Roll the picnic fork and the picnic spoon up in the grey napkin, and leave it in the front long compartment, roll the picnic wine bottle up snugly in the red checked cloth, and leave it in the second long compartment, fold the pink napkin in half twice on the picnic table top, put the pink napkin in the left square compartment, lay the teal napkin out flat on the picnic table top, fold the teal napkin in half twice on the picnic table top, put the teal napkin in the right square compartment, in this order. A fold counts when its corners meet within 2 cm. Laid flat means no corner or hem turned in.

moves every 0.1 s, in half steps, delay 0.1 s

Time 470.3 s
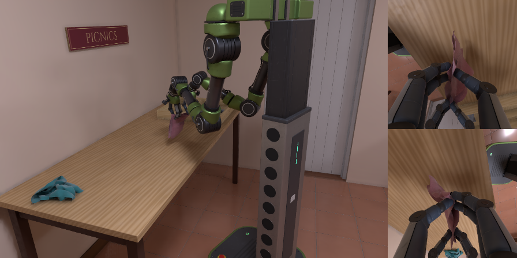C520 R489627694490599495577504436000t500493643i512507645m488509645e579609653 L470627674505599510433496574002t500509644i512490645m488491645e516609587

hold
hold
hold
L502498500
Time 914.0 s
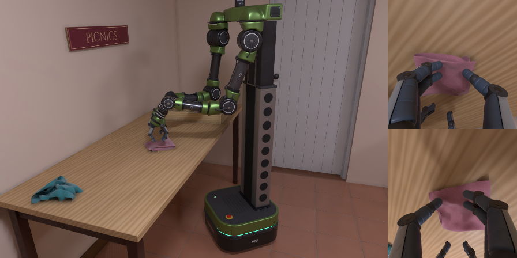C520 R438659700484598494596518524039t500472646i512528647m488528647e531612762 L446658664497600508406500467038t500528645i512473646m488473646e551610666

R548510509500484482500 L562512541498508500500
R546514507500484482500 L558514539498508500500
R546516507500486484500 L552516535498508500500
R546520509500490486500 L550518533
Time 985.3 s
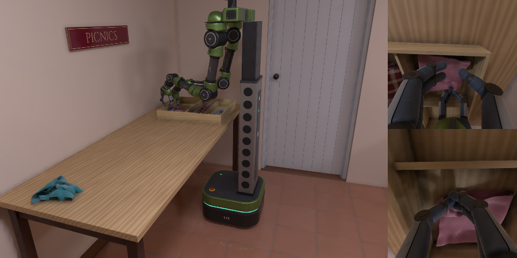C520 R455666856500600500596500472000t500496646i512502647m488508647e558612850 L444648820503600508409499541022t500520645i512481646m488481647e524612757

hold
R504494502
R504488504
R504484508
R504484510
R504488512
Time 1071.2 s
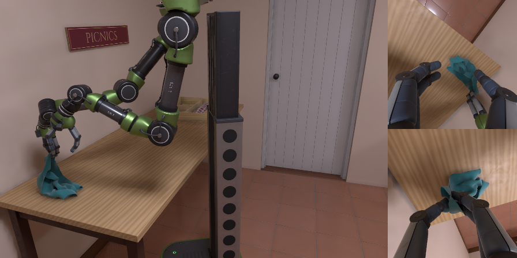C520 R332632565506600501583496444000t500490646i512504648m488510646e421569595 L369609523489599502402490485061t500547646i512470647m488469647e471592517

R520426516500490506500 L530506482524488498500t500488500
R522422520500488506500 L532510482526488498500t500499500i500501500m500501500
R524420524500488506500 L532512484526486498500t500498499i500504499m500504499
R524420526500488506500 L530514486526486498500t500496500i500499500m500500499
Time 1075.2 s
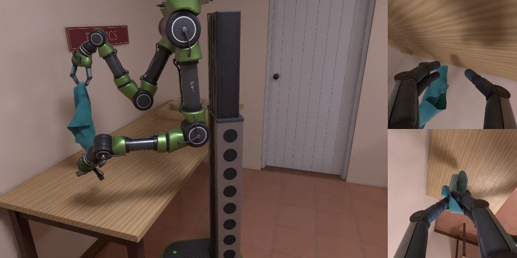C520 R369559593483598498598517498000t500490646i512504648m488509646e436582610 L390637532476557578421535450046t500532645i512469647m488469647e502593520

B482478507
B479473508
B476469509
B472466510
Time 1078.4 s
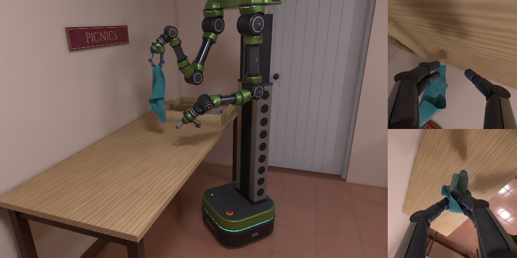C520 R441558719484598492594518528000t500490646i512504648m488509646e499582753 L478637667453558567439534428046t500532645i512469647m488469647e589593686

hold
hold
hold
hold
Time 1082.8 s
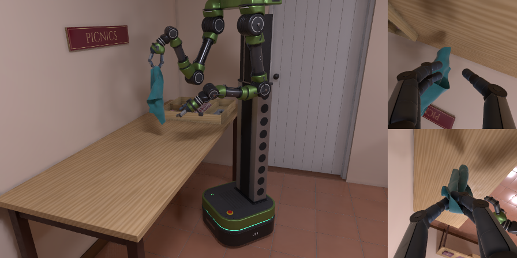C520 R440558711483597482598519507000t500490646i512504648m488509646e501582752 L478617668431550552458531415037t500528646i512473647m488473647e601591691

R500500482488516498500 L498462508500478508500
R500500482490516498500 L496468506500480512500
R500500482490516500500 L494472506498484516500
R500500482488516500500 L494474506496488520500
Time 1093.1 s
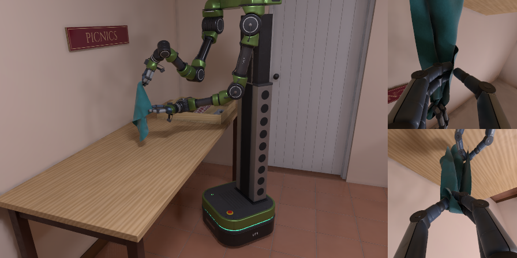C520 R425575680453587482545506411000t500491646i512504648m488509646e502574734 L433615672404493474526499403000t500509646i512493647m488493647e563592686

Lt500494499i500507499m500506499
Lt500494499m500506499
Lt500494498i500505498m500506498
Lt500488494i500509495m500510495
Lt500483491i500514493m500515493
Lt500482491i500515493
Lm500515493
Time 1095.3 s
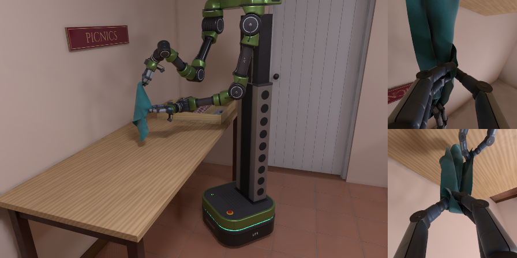C520 R425575680454587481547506412000t500491646i512504648m488509646e502574735 L435614669403496474526499403000t500506646i512497647m488496648e566592685

R510500506494486498500 L541460450504504482500
R512500506494484498500 L545454453502504478500
R510502508494482498500 L542450464496506474500
R510502508492480498500 L536450474490508470500
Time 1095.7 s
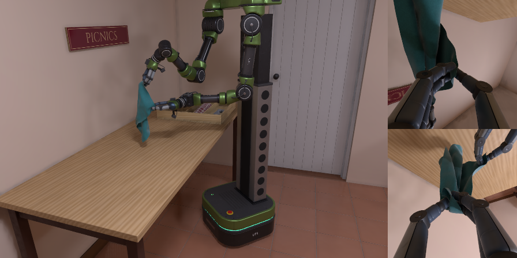C520 R427576681457587475554503416000t500491646i512504648m488509646e503576738 L442607661403509477523497403000t500506646i512498647m488496648e577594682

R510500510492478496500 L530450480486508468500
R512500508492478496500 L526452484484508466500
R512500510492478496500 L524452488482508466500
R514500510492478496500 L522454490482508466500
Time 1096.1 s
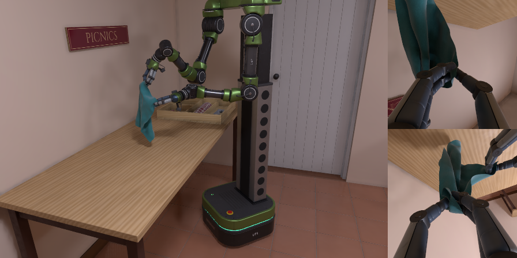C520 R429576682462586466564498424000t500491646i512504648m488509646e504579742 L446600658405525480516485403000t500506646i512498647m488495648e582594682

R514502510492478496500 L518456492482508464500
R514502510492478496500 L516458494482508464500
R512502510490478496500 L514456494482508464500
R510502510488480496500 L512456496482508464500i500512494
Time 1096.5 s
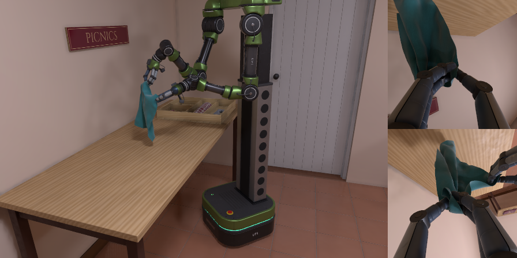C520 R431577683469585458573493432000t500491646i512504648m488509646e505581746 L449593656411542481507472404000t500506646i512498647m488495648e581594682

R510502510488480496500 L512456496484508464500
R510502510488480496500 L512456496484508466500
R512502510488480496500 L512454496484510466500
R512502510486480496500 L514452496484514468500
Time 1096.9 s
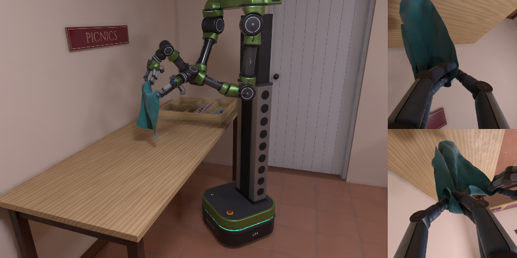C520 R432577684476583449581487442000t500491646i512504648m488509646e506583751 L451586655420557480496462407000t500506646i512499647m488495648e576594682

R512502510486482496500 L516450498484518468500
R512500510486482496500 L518450498484522470500
R512502510488482494500 L516450500484524472500
R512502510488480494500 L518450502486526472500
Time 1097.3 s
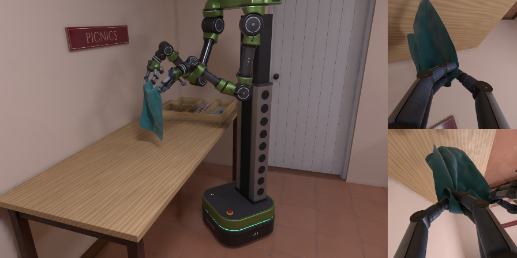C520 R434578685484579440586481452000t500491646i512504648m488509646e507585755 L453579655429569483479456413000t500506646i512499646m488495648e570593682

R512502508488480496500 L518448506486526472500
R514500506486480496500 L520448508486526472500
R516500504486482496500 L520448510484524472500
R518500502484482496500 L520446510486524472500
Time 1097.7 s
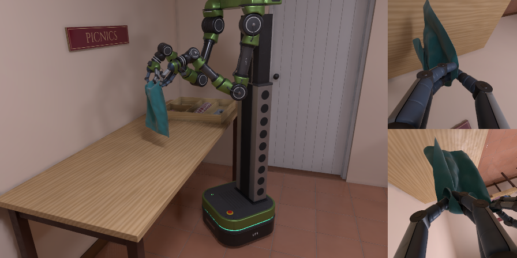C520 R436578686494574434590475464000t500491646i512504648m488509646e508587759 L456570656439578486459454421000t500506646i512499646m488495648e563592681

R520500500484482498500 L520446510486524472500
R524500498484482498500 L520446512486526472500
R524500498484484498500 L518448512486524472500
R526498498484486496500 L518450514488522474500
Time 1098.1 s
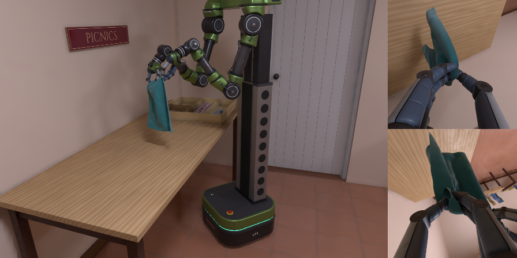C520 R440578685502568427593471475000t500491646i512504648m488509646e510588763 L459562658450586487442456432000t500506646i512499646m488495648e552589680

R524498496486488498500 L516456514490520478500
R522498496488488498500 L514462514490516482500
R518500496492490498500 L512470510492512486500
R514500498494492498500 L510478508494510488500
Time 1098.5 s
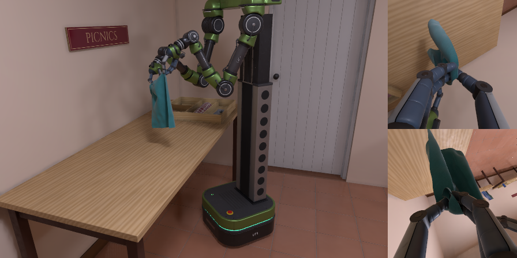C520 R443578684508563423594469484000t500491646i512504648m488509646e512589765 L462556660459590486431459441000t500506646i512499646m488495648e543585680

L508486506
hold
hold
hold
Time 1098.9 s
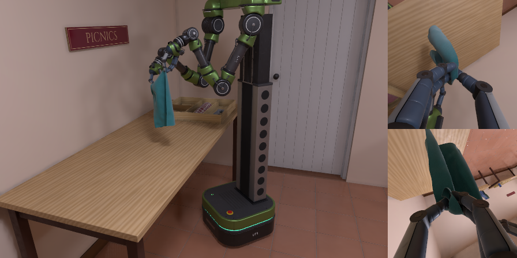C520 R444578684510562422594468486000t500491646i512504648m488509646e512589766 L462554660461591486428461443000t500506646i512499646m488495648e541584680

hold
hold
hold
hold
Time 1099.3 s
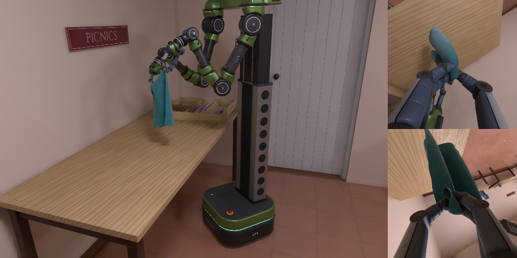C520 R444578684510562422594468486000t500491646i512504648m488509646e512589766 L462554660461591486428461443000t500506646i512499646m488495648e541584680

hold
hold
hold
hold
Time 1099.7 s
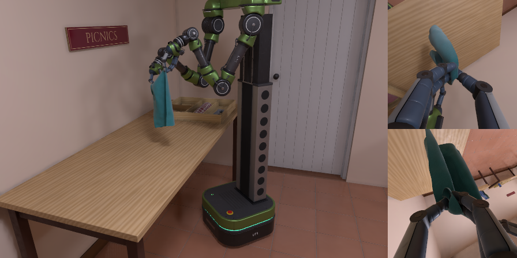C520 R444578684510562422594468486000t500491646i512504648m488509646e512589766 L462554660461591486428461443000t500506646i512499646m488495648e541584680

hold
hold
hold
hold
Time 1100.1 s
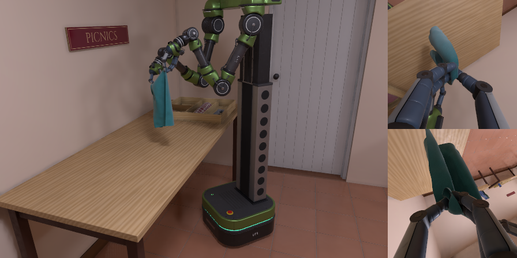C520 R444578684510562422594468486000t500491646i512504648m488509646e512589766 L462554660461591486428461443000t500506646i512499646m488495648e541584680

hold
Ri500487494
Rt500508496i500493496m500496498
Rt500491500i500512500m500511501
R502500502t500476501i500524500m500525501
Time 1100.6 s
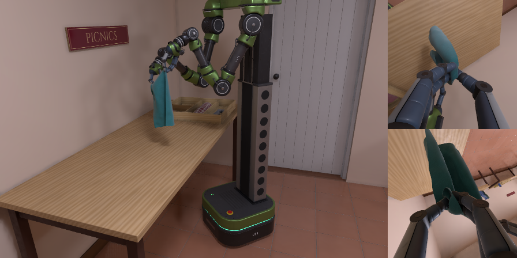C520 R444578684510562422594468486000t500491645i512504647m488509646e512589766 L462554660461591486428461443000t500506646i512499646m488495648e541584680

Rt500472501i500531500m500527501
Rt500477500m500521500
Ri500516499m500510499
hold
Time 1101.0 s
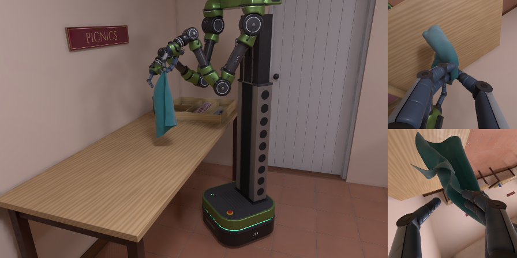C520 R444578684510562422594468486053t500464646i512532647m488535647e512589766 L462554660461591486428461443000t500506646i512499646m488495648e541584680

hold
hold
hold
R502498504
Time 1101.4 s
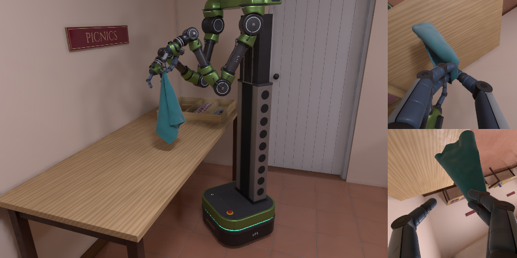C520 R444578684510562422594468486060t500461646i512538647m488537647e512589766 L462554660461591486428461443000t500506646i512499646m488495648e541584680

R502498508
R502498514
R502498520
R500500528
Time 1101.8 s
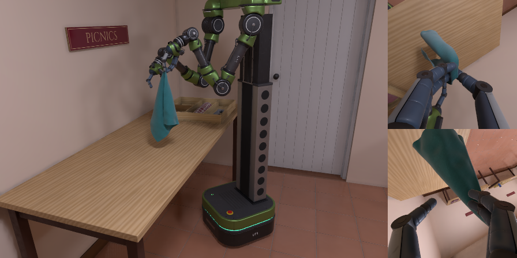C520 R444578686510562422594468486060t500461646i512538647m488537647e513590766 L462554660461591486428461443000t500506646i512499646m488495648e541584680

R498500536
R495510550498496500500
R489522564496494500500
R485538574496494500500
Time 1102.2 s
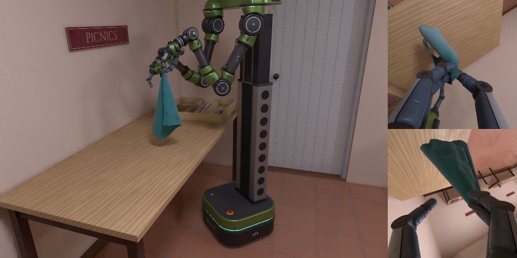C520 R443579692510561422594468487060t500461646i512538647m488537647e514591770 L462554660461591486428461443000t500506646i512499646m488495648e541584680

R483550582496494500500
R489558574496494500500
R499566562496494500500
R507572548494494500500
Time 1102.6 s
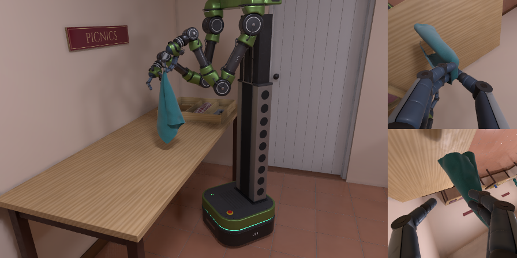C520 R441587705513559421594468492060t500461646i512538647m488537647e520592776 L462554660461591486428461443000t500506646i512499646m488495648e541584680

R512580538494496500500
R514592534494496500500
R516604530494494500500
R516612526494494500500
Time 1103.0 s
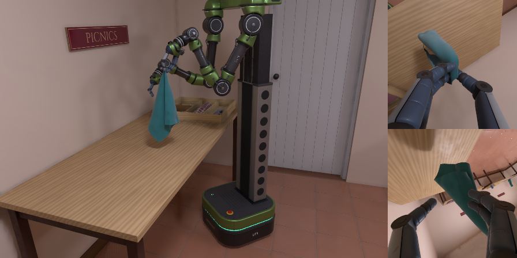C520 R442601711516556419594467496060t500461646i512538647m488537647e529594780 L462554660461591486428461443000t500506646i512499646m488495648e541584680

R516614522494496500500
R516600516494498500500
R514582510496498500500
R510552504
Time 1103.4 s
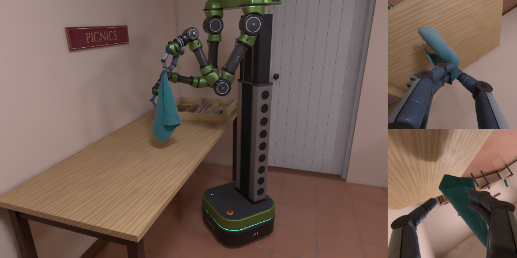C520 R444619715519553418594467500060t500461646i512538647m488537647e534594782 L462554660461591486428461443000t500506646i512499646m488495648e541584680

hold
hold
hold
hold
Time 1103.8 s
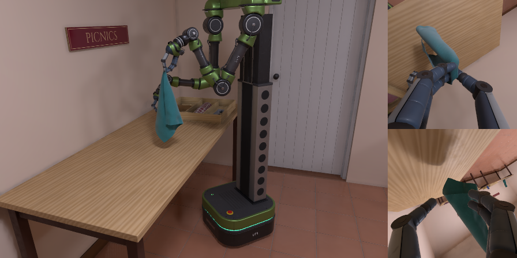C520 R445624715519553417594467500060t500461646i512538647m488537647e535594782 L462554660461591486428461443000t500506646i512499646m488495648e541584680

hold
hold
hold
R502498498
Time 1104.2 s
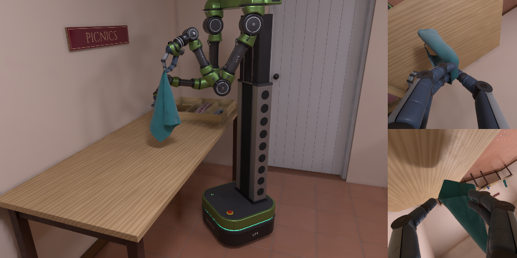C520 R445624715519553417594467500060t500461646i512538647m488537647e535594782 L462554660461591486428461443000t500506646i512499646m488495648e541584680

hold
hold
hold
hold
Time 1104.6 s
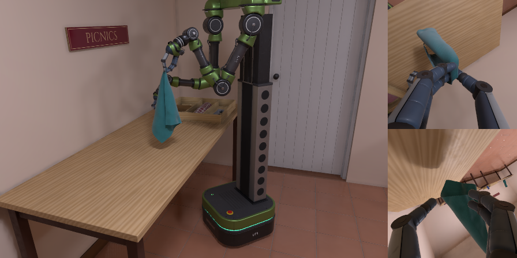C520 R445624715519553417594467500060t500461646i512538647m488537647e535594782 L462554660461591486428461443000t500506646i512499646m488495648e541584680

hold
hold
hold
hold
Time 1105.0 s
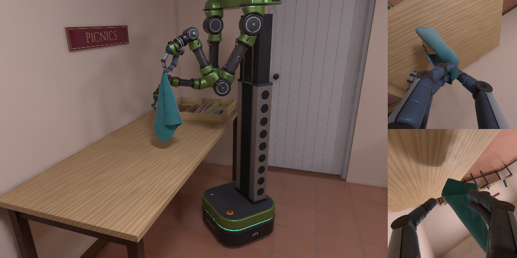C520 R445624715519553417594467500060t500461646i512538647m488537647e535594782 L462554660461591486428461443000t500506646i512499646m488495648e541584680

hold
hold
hold
hold
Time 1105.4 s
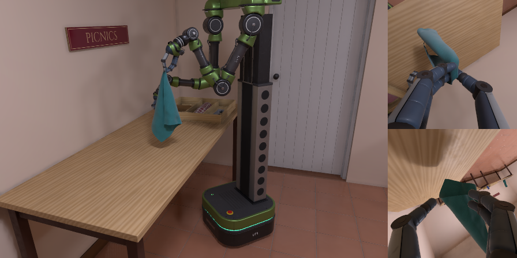C520 R445624715519553417594467500060t500461646i512538647m488537647e535594782 L462554660461591486428461443000t500506646i512499646m488495648e541584680

hold
hold
hold
hold
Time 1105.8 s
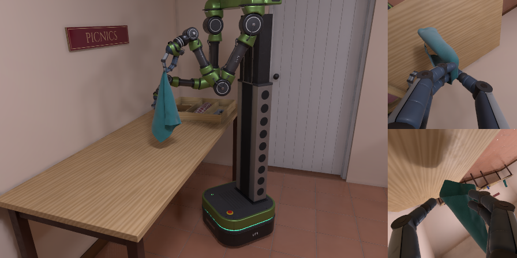C520 R445624715519553417594467500060t500461646i512538647m488537647e535594782 L462554660461591486428461443000t500506646i512499646m488495648e541584680

hold
hold
hold
hold
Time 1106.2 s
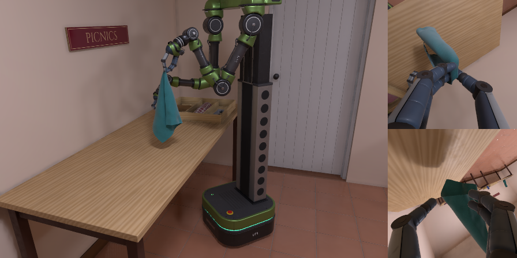C520 R445624715519553417594467500060t500461646i512538647m488537647e535594782 L462554660461591486428461443000t500506646i512499646m488495648e541584680

hold
hold
hold
hold
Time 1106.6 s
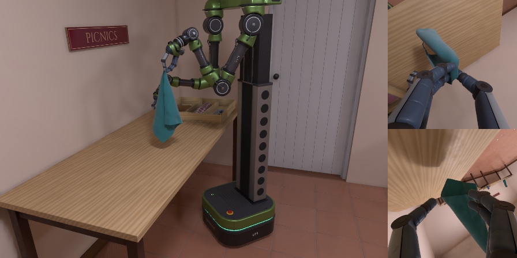C520 R445624715519553417594467500060t500461646i512538647m488537647e535594782 L462554660461591486428461443000t500506646i512499646m488495648e541584680

hold
hold
hold
hold
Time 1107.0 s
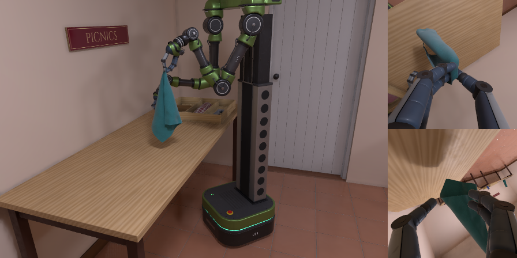C520 R445624715519553417594467500060t500461646i512538647m488537647e535594782 L462554660461591486428461443000t500506646i512499646m488495648e541584680

hold
hold
hold
hold
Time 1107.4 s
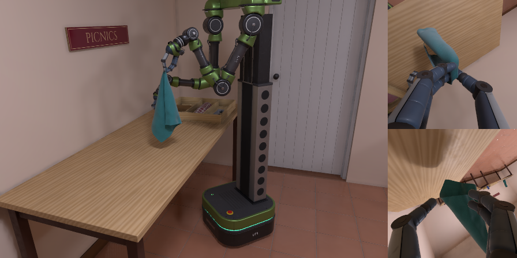C520 R445624715519553417594467500060t500461646i512538647m488537647e535594782 L462554660461591486428461443000t500506646i512499646m488495648e541584680

hold
hold
hold
hold
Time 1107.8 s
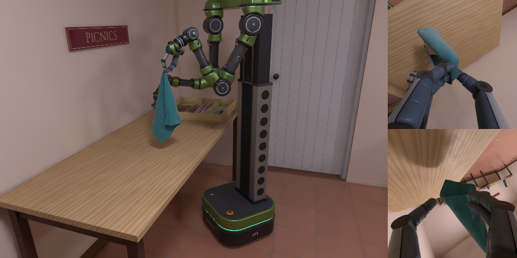C520 R445624715519553417594467500060t500461646i512538647m488537647e535594782 L462554660461591486428461443000t500506646i512499646m488495648e541584680

hold
hold
hold
hold
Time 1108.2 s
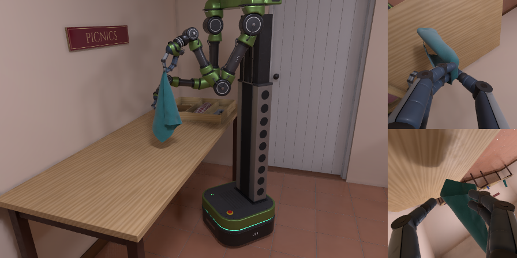C520 R445624715519553417594467500060t500461646i512538647m488537647e535594782 L462554660461591486428461443000t500506646i512499646m488495648e541584680

hold
hold
R504498502500502502500t500503500i500497500m500498500 L500500502
R506498504500506502500t500511500i500489500m500489500 L498500504500498500500
R510498504498512502500t500509500i500492500m500492500 L496498508500496500500
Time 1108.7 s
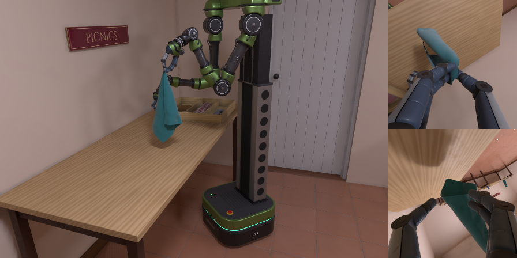C520 R445624715518553417594467500058t500462646i512537647m488537647e536594782 L462554660461591486428461443000t500506646i512499646m488495648e540584680

R514496506498516502500t500504499i500497499m500496499 L494498512500494500500
R518494506498520504500t500503500i500497500m500497500 L490498514500492500500
R520494508498524504500t500504500i500497500m500498500 L486498516500490500500
R520494508496528504500t500509498i500493499m500494499 L484498518500490500500
